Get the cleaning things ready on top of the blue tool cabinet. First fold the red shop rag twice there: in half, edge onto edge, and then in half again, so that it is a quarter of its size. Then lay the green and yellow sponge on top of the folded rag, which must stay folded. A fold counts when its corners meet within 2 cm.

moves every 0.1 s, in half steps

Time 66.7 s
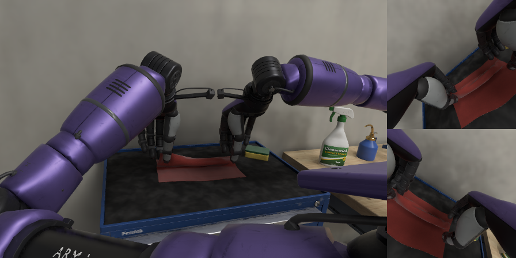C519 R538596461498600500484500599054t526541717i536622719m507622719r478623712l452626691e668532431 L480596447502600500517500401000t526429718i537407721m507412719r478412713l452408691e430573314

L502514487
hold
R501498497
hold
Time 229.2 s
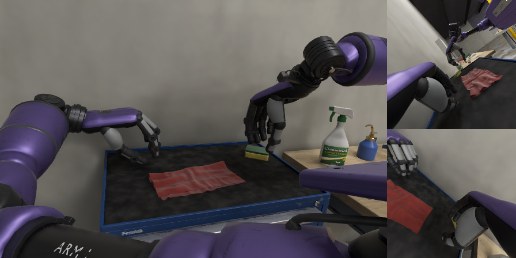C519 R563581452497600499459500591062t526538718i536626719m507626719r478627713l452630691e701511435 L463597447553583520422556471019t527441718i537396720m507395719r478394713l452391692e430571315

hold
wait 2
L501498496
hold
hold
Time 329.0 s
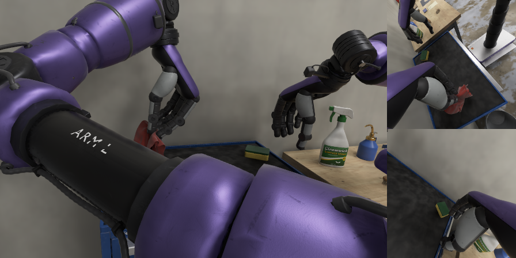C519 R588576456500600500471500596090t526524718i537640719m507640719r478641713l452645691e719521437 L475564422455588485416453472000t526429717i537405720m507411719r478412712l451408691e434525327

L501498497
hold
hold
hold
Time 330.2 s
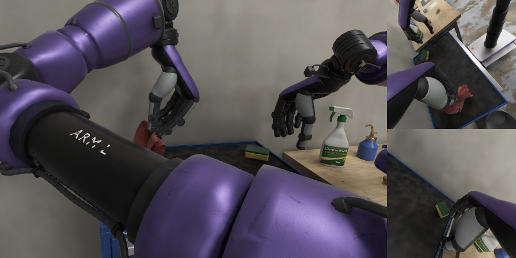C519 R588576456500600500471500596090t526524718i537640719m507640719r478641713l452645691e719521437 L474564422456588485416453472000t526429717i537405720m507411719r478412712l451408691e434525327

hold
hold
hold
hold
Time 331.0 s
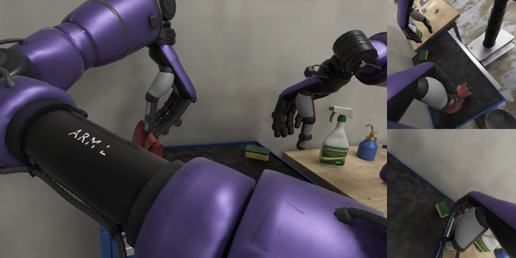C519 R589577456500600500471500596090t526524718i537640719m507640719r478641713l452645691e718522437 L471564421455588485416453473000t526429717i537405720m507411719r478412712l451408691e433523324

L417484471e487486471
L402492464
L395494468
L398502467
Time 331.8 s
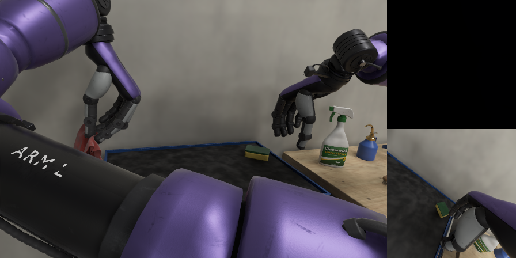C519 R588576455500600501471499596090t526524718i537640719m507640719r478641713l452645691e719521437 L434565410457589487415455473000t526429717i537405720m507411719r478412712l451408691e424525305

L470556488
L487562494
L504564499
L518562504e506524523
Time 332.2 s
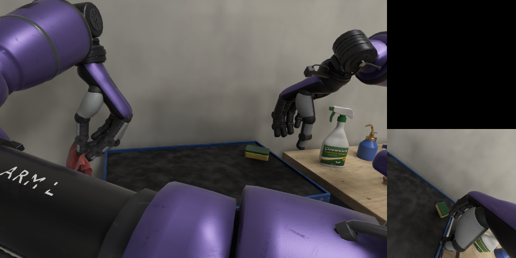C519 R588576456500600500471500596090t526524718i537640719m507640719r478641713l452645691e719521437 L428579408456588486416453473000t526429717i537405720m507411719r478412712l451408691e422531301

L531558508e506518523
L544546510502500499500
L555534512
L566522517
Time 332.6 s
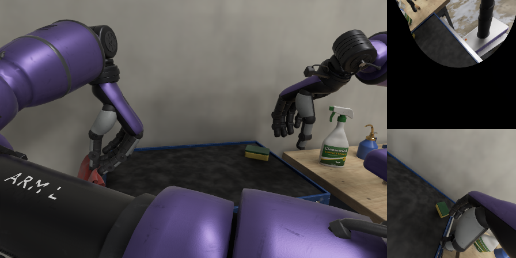C519 R588576456500600500471500596090t526524718i537640719m507640719r478641713l452645691e719521437 L435589410455588485416452473000t526429717i537405720m507411719r478412712l451408691e422534303

L571516519
L573514520502500495500
L571512519503500490500e516508545
L568508518505502485500
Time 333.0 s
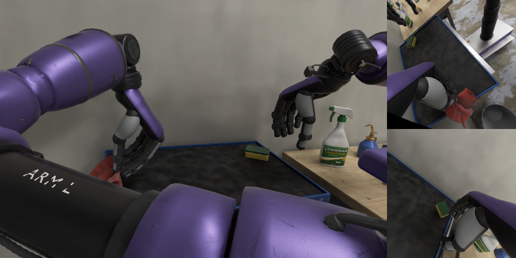C519 R588576456500600500471500596090t526524718i537640719m507640719r478641713l452645691e719521437 L452594415457589486415454473000t526429717i537405720m507411719r478412712l451408691e424535309

L564506517507500485500
L561504514506500483500
L554506514505500483500
L549502512505500485500
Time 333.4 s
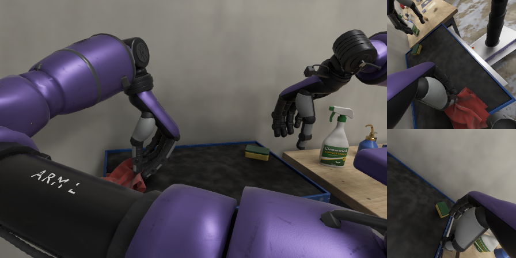C519 R588576456500600500471500596090t526524718i537640719m507640719r478641713l452645691e719521437 L466596419466593489411464472000t526429717i537405720m507411719r478412712l451408691e425538311

L542500510505500490500
L534500507504500492500
L525500506
L513498502
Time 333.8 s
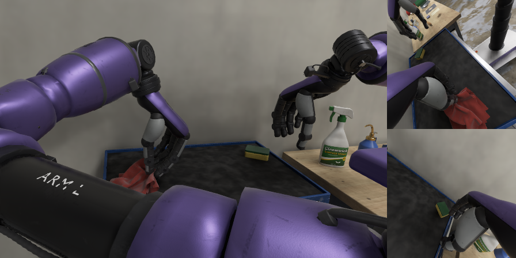C519 R588576456500600500471500596090t526524718i537640719m507640719r478641713l452645691e719521437 L473597422470595491409469471000t526429717i537405720m507411719r478412712l451408691e426539313

hold
hold
hold
L492480495
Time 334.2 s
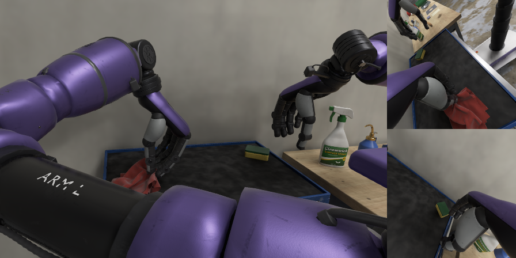C519 R588576456500600500471500596090t526524718i537640719m507640719r478641713l452645691e719521437 L474596422471595491409469471000t526429717i537405720m507411719r478412712l451408691e426540313

L480460492
L467434486499500504500
L457420482496500508500
L455412480495500510500
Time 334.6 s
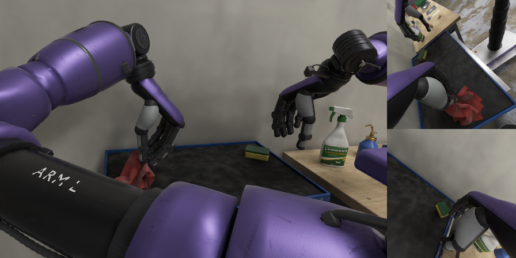C519 R588576456500600500471500596090t526524718i537640719m507640719r478641713l452645691e718521437 L467584419469594491410467472000t526429717i537405720m507411719r478412712l451408691e425535312

L455410480494498513500
Re496512501 L454412479494498517500e519454536
L451416477494500517500e521452533
L442430474495500515500
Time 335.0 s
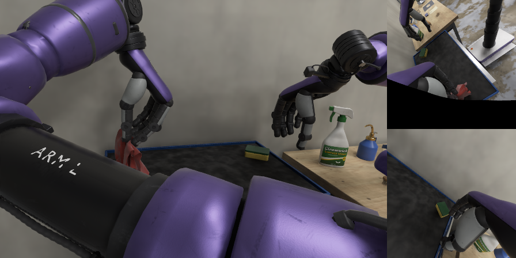C519 R588576456500600500471500596090t526524718i537640719m507640719r478641713l452645691e718521437 L456566415461591488413459472000t526429717i537405720m507411719r478412712l451408691e427526312

L431448470496500512500e510464509
L420476467e502470495
L416498467498500505500e497490486
L423522471e495508493
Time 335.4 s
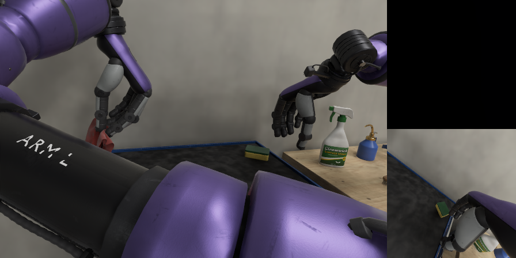C519 R588576456500600500471500596090t526524718i537640719m507640719r478641713l452645691e719521437 L439560409456589487415454473000t526429717i537405720m507411719r478412712l451408691e425521306

L436542476
L454556485
L472564489
L492568495
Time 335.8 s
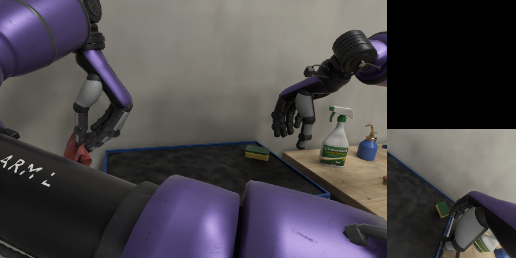C519 R588576456500600500471500596090t526524718i537640719m507640719r478641713l452645691e719521437 L429569406456589486415454473000t526429717i537405720m507411719r478412712l451408691e422526300

L508570499
L520566503e504522524
L532560505e506518528
L545544511
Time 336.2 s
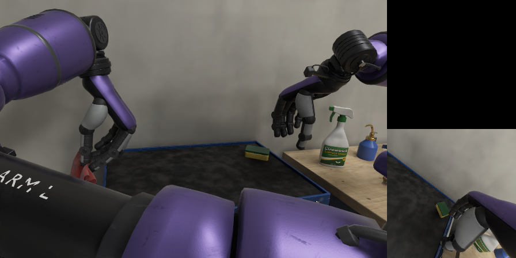C519 R588576456500600500471500596090t526524718i537640719m507640719r478641713l452645691e719521437 L432586407455588485416452474000t526429717i537405720m507411719r478412712l451408691e421531299

L557532515503500497500
L563522515504500492500
L563516515506500487500
L561514514508500480500
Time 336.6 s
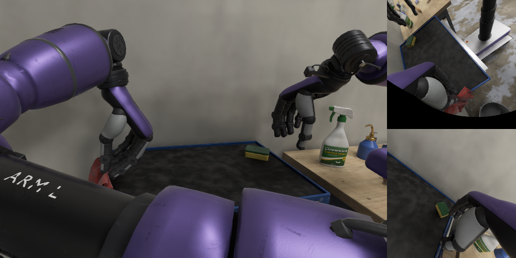C519 R588576456500600500471500596090t526524718i537640719m507640719r478641713l452645691e719521437 L444592411458590486415456473000t526429717i537405720m507411719r478412712l451408691e422534302

L557514515509500478500
L549512512508500476500
L542510510508500476500
L530508506507500478500
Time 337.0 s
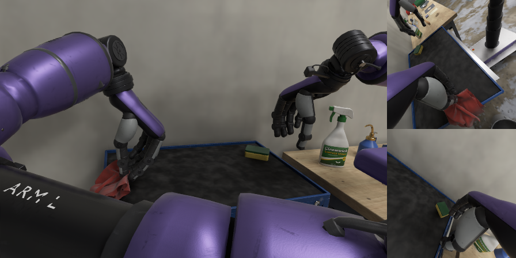C519 R588576456500600500471500596090t526524718i537640719m507640719r478641713l452645691e719521437 L456595414472596491409471471000t526429717i537405720m507411719r478412712l451408691e421538301

L520504503506500483500
L511502500504500488500
hold
hold
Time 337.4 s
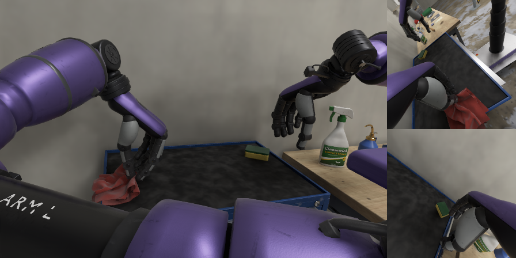C519 R588576456500600500471500596090t526524718i537640719m507640719r478641713l452645691e719521437 L460597415480598494407479471000t526429717i537405720m507411719r478412712l451408691e421540299

hold
hold
L499498496
L490496495499500504500
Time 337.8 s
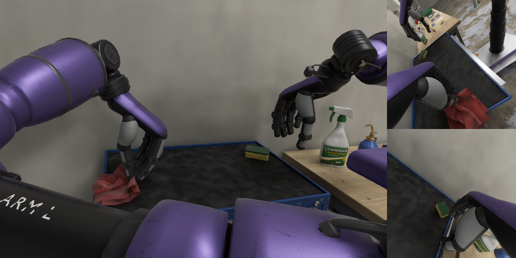C519 R588576456500600500471500596090t526524718i537640719m507640719r478641713l452645691e719521437 L459597415480598494407479471000t526429717i537405720m507411719r478412712l451408691e421540299

L482492492498500507500
L477490489497500510500
L475490490497500510500
L480494492
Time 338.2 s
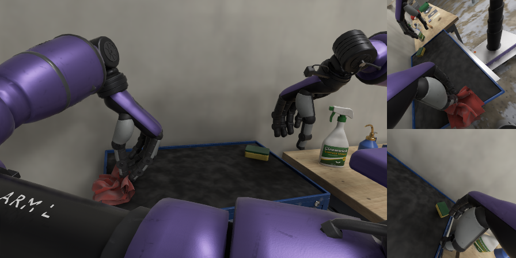C519 R588576456500600500471500596090t526524718i537640719m507640719r478641713l452645691e719521437 L454595413475596492408473471000t526429717i537405720m507411719r478412712l451408691e421539299

L487496494
hold
hold
hold
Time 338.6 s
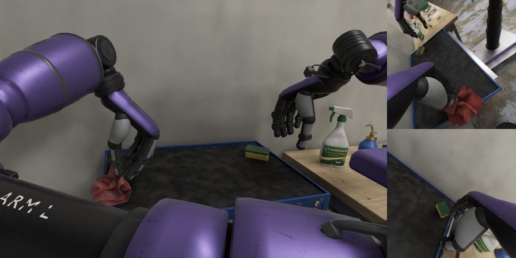C519 R588576456500600500471500596090t526524718i537640719m507640719r478641713l452645691e719521437 L452595413474596492408473471000t526429717i537405720m507411719r478412712l451408691e421539299

hold
hold
hold
R493496492501504508500t500505500i500495500m500495500r500495500l500495500 L506478500
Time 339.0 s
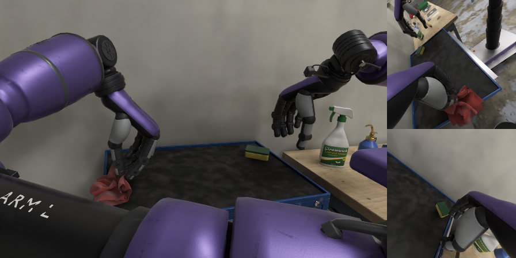C519 R588576456500600500471500596090t526524718i537640719m507640719r478641713l452645691e719521437 L452595413474596492408473471000t526429717i537405720m507411719r478412712l451408691e421539299

R484492487502508516500t500512500i500488500m500488500r500488500l500488500 L512456504500498500500
R479492482503512526500t500512500i500488500m500488500r500488500l500488500 L520432508
R475492479505514532500t500511500i500488500m500488500r500488500l500488500 L525424510500496500500e519472551
R473494478505514532500t500509500i500488500m500488500r500488500l500488500e508552505 L527420516500492500500e517470553
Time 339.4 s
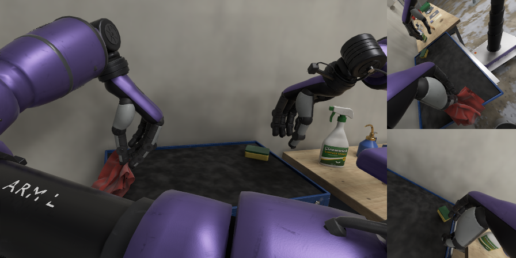C519 R584575454486599503479494597067t526535718i536628719m507628719r478630713l452633691e721525438 L455585414474596492408473470000t526429717i537405720m507411719r478412712l451408691e422535303

R470492477505512532500t500509500i500488500m500488500r500488500l500488500 L528422519502488499500e521472556
R470498475503512533500t500510500i500495500m500495500r500495500l500495500 L530426523501486497500e523476558
R466494478503514533500t500509500i500495500m500495500r500495500l500495500 L531424527501486497500e527470556
R470496475503514533500t500501500m500498500r500496500 L536428529501486497500e529472562
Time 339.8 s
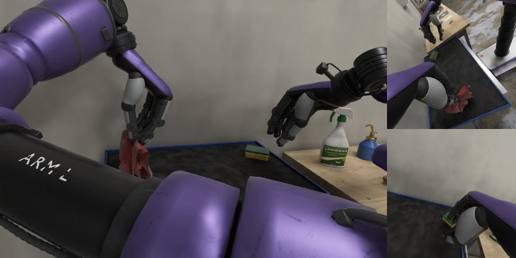C519 R574572449459591511493485599042t526548718i536616719m507617719r478618713l451620691e721534439 L462567420478597489412475461000t526429717i537405720m507411719r478412712l451408691e425528309

R470500475503512533500t501507498i500492499m500495499 L538434533504486499500e529476562
R464490477504512535500t500503499i500498499m500499499 L541432536504484499500e531470555
R467498474503512531500t500510498i500496499m500498499 L546440532504482499500e532474559
R467504474503514531500t499498501i500501501m500501501 L549448535504478499500e531480555
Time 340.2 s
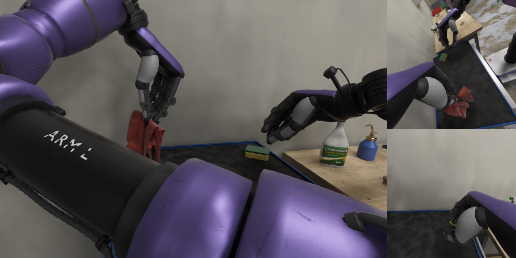C519 R568571446442579518506482598033t527552717i536611719m507613718r478614713l451618691e717544439 L470554426481597487416477451000t526429717i537405720m507411719r478412712l451408691e430521318

R463494480504514535500t500503499i500498500m500499500 L549446542506474498500e530470548
R466500472503514533500t500495502i500503501m500500501e466538500 L556452537506472498500
R467500474503514533500t500497501e461514499 L558456536506474500500
R465496479505512530500t500497501e466500500 L554462538506476500500
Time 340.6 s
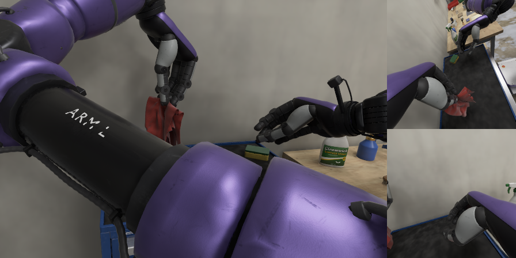C519 R558569442425559529523482596035t526551718i536612719m507613719r478614713l451618691e709549439 L483542436485598485428479433000t526429717i537405720m507411719r478412712l451408691e435514324

R466498478503510526500e461462499 L551470535506480498500
R470498477503510525500e454406497 L547474530506482498500
R473498478501510521500e448374491 L541480524504484499500
R474498482501512519500e436378483 L533484520504486499500e520494527
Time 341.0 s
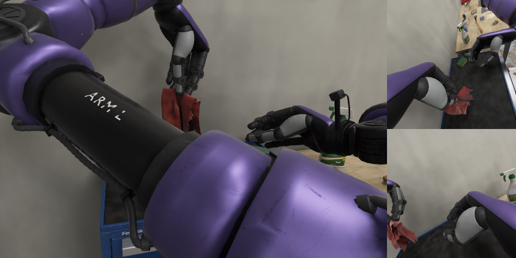C519 R551568438416540537534485593036t526551718i536613720m507613719r478614713l451618691e697533438 L493537443488598484439480423000t526429717i537405720m507411719r478412712l451408691e440509330

R470494483501512521500e418390473 L530488517506490498500e522498532
R463490480503514525500e402410465 L527492516504490501500
R458490479503516525500e391434459 L522494513504492501500
R459492476503516525500e393460458 L518490508504494499500
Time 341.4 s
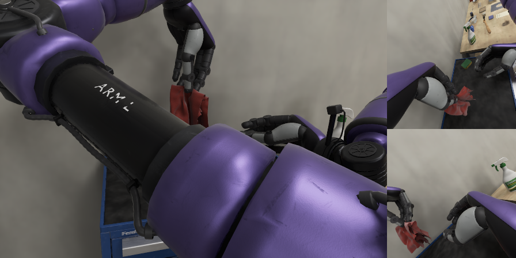C519 R544566435413519546545491589036t526551718i536613720m507613719r478614713l451618691e675514431 L499534448490598485445482419000t526429717i537405720m507411719r478412712l451408691e443506332

R465498474500514523500e408488463
R469498479499514520500e425502470 L504498499
R474500486499510515500e445512478
R481500488500508511500e463516486
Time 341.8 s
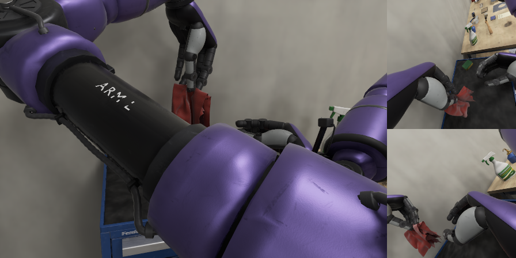C519 R537565432415504553553498585036t526551718i536613720m507613719r478614713l451618691e657513423 L500534448490598485446483418000t526429717i537405720m507411719r478412712l451408691e443506333

R490498491500504506500e486512497
Re501508502
L501498497
hold
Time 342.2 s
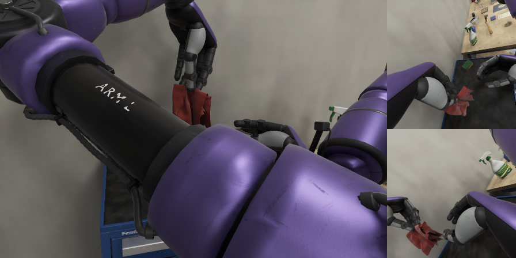C519 R535565431417499555555500583036t526551718i536613720m507613719r478614713l451618691e653513422 L500534448491599486446483418000t526429717i537405720m507411719r478412712l451408691e443506333

hold
hold
hold
R501500496
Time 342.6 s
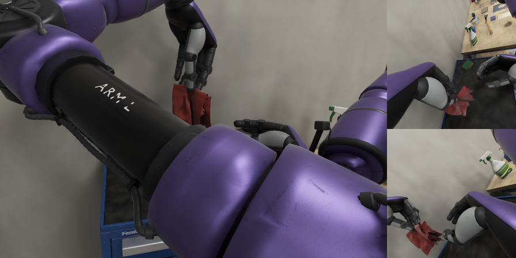C519 R535565431417500555555500583036t526551718i536613720m507613719r478614713l451618691e653513422 L500534448491599486446483418000t526429717i537405720m507411719r478412712l451408691e443506333

hold
hold
hold
hold
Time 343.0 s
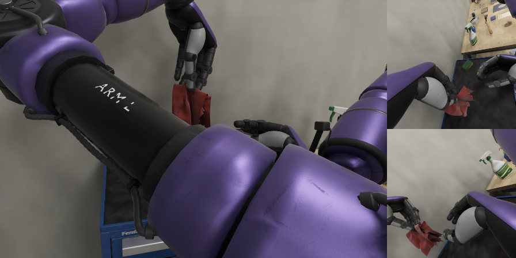C519 R535565431416500555555500584036t526551718i536613720m507613719r478614713l451618691e653513422 L500534448491599486446483418000t526429717i537405720m507411719r478412712l451408691e443506333

hold
hold
hold
hold
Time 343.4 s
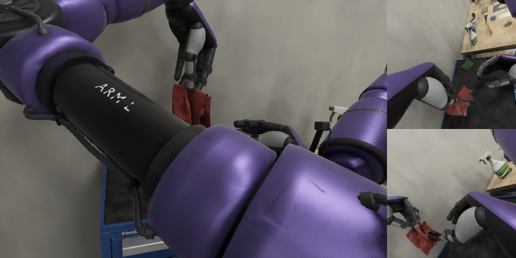C519 R535565431416500555555500584036t526551718i536613720m507613719r478614713l451618691e653513422 L500534448491599486446483418000t526429717i537405720m507411719r478412712l451408691e443506333

hold
hold
hold
hold
hold
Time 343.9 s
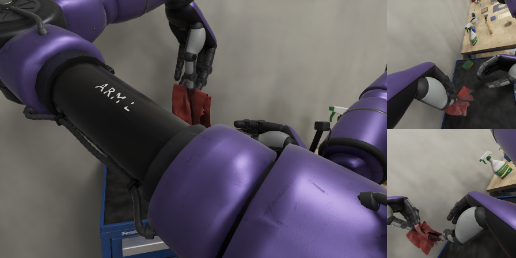C519 R535565431416500555555500584036t526551718i536613720m507613719r478614713l451618691e653513422 L500534448491599486446483418000t526429717i537405720m507411719r478412712l451408691e443506333

R486498503i500499500m500499500r500496500l501496500
R472496510t500506499i500496499m500498499
R459494517t500503500i500496500m500496500r500497500
R454494521t500506499i500496499m500498499l500499500
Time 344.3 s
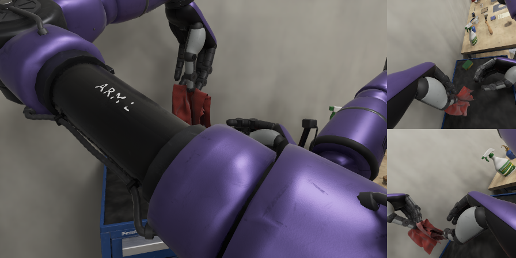C519 R529565434417500555555500583029t526555717i536609719m507610719r478610713l452614691e651514421 L500534448491599486446483418000t526429717i537405720m507411719r478412712l451408691e443506333

R451492522t501513497i500493498m500496499
R453492522t500501500i500499500m500499500
R459494517t500504499i500497500m500498500
R469494514t499492502i500504501m500501501
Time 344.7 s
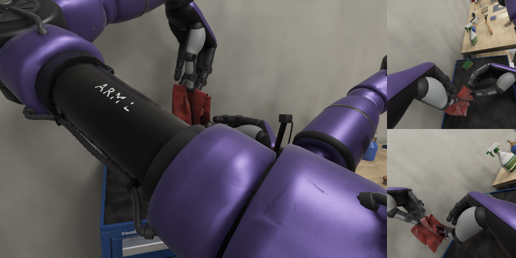C519 R519564439417500555555500583020t527560716i536606719m507608719r478610713l452614691e647515418 L500534448491599486446483418000t526429717i537405720m507411719r478412712l451408691e443506333

R477494508
R485494505
R492496501
hold
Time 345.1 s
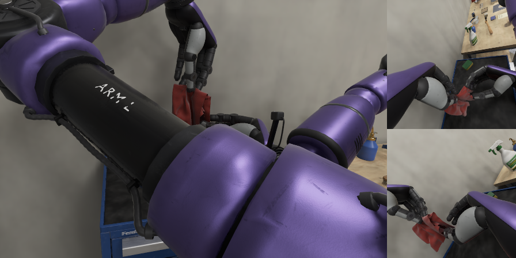C519 R515563441417500555555500583028t526555717i536609719m507609719r478610713l452614691e645515418 L500534448491599486446483418000t526429717i537405720m507411719r478412712l451408691e443506333

hold
hold
hold
R499498498t500501500m500498500r500498500l500498500
R496498499t500504500i500496500m500495500r500495500l500495500
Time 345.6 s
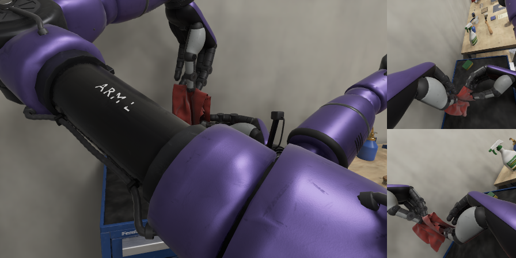C519 R515563441416500555555500584028t526555717i536609719m507609719r478610713l452613691e646515418 L500534448491599486446483418000t526429717i537405720m507411719r478412712l451408691e443506333

Rm500495500l500495500
Rt500504500m500495500r500495500l500495500
Rt500503500i500496500m500495500r500495500l500495500
Rt500503500m500495500r500495500l500495500
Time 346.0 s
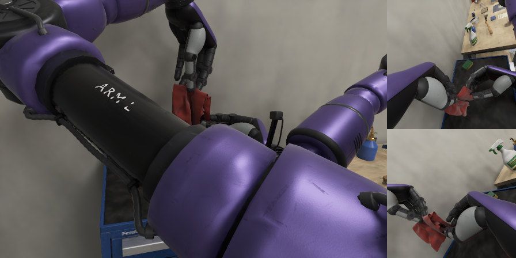C519 R515563441416500555555500584016t526560717i536604719m507601719r478602713l452606691e645515417 L500534448491599486446483418000t526429717i537405720m507411719r478412712l451408691e443507333

Rt500503500i500496500m500495500r500495500l500495500
Rt500504500i500496500m500495500r500495500l500495500
Ri500496500m500495500r500495500l500495500
Rt500504500i500496500m500495500r500495500l500495500
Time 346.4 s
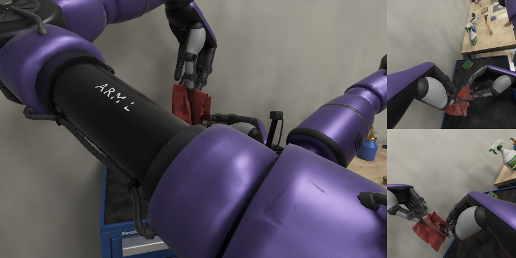C519 R515563441416500555555500584006t527564717i536599719m507595719r478596713l452599691e645515417 L500534448491599486446483418000t526429717i537405720m507411719r478412712l451408691e443506333

Rt500504500i500496500m500495500r500495500l500495500
Rt500504500i500496500m500495500r500495500l500495500
Rt500504500i500495500m500495500r500495500l500495500
Rt500504500i500495500r500496500
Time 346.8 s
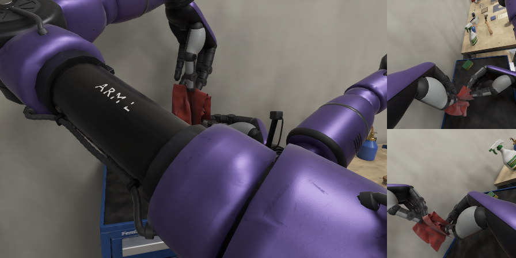C519 R515563441416500555555500584000t527569718i536594720m507589720r478590713l451593691e645515417 L500534448491599486446483418000t526429717i537405720m507411719r478412712l451408691e443506333

Rt500504500i500495500
Rt500505500i500494500
Rt500506499i500494499
Rt500508498i500494498m500498499
